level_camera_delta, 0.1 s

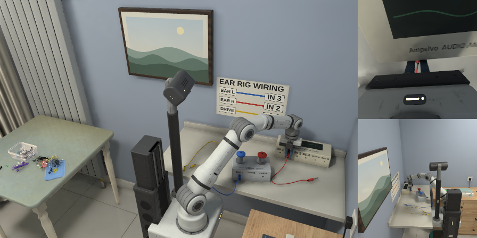R 551 1099 1314, -1 100 -2, 91 0 -42, 13. Base. Camera 1144, -3 53 85, 100 6 0

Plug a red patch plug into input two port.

R503501506501500499487 B500500500
